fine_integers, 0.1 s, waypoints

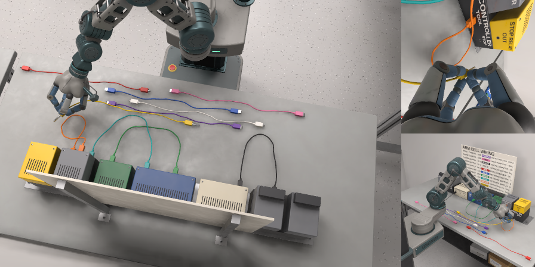R 522 -388 103, 59 -40 -70, 2 -86 51, 8, tips 0 -20 155, 10 0 151, 0 7 151, -19 0 156. Base. Camera 927 152 1248, -33 -5 -94, -17 98 1
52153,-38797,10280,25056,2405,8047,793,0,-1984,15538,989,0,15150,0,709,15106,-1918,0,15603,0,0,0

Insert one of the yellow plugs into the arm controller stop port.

53531,-42383,9304,25159,4287,8699,0,0,205,14291,-1252,0,13535,0,-1517,13394,1670,0,13144,-19,0,-8
